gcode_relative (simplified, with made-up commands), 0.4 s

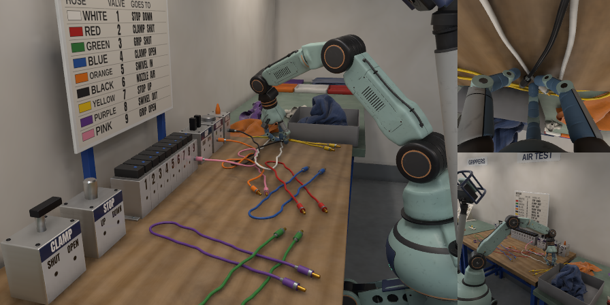R 442 -353 18, -21 -31 -93, 77 -64 3, 19, tips 0 -34 147, 7 6 146, -9 5 147. Base. Camera 179 1203 461, 28 -91 -30, -96 -29 -1

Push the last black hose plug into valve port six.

G91 G1 X-0.8 Y-2.6 Z0.5 A0.0 B0.0 C0.0 S19.8
M100 (middle) 2.5 -0.2 -0.9
